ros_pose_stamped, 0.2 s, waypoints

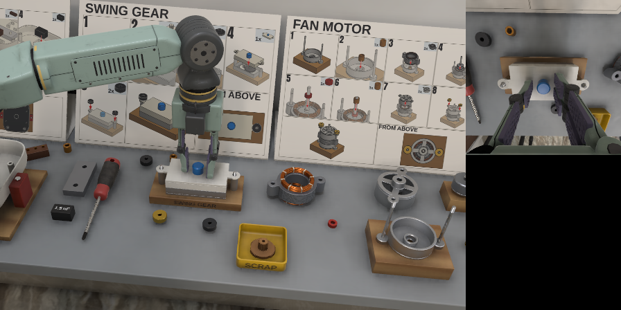R 673 -399 77, 0 0 -100, -17 -99 0, 35. Camera -65 -363 686, 78 -11 -62, -10 -99 5
pose: {position: {x: 0.6726, y: -0.3995, z: 0.0766}, orientation: {x: 0.996, y: -0.085, z: 0.001, w: 0.001}}
gripper: {position: 0.0353}

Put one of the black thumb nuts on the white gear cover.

pose: {position: {x: 0.6712, y: -0.3997, z: 0.0857}, orientation: {x: 0.997, y: -0.083, z: 0.001, w: 0.001}}
